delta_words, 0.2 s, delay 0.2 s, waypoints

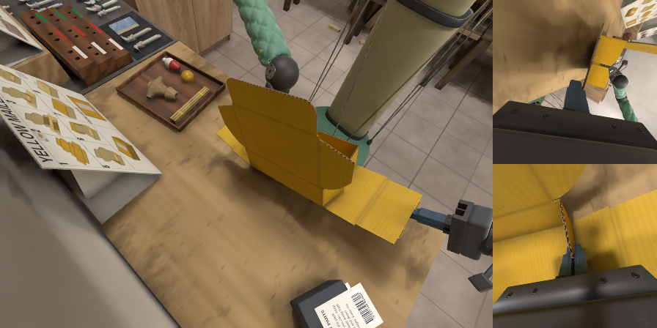R 81 589 362, -16 77 -62, -68 37 63, 2. L 380 482 141, -61 59 54, -43 -81 40, 0. Base. Camera 612, 4 89 46, 100 -5 0

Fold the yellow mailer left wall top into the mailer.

R near 1 tipaway 0 close 2 L left 33 down 19 away 29 tipaway 0 B500500500
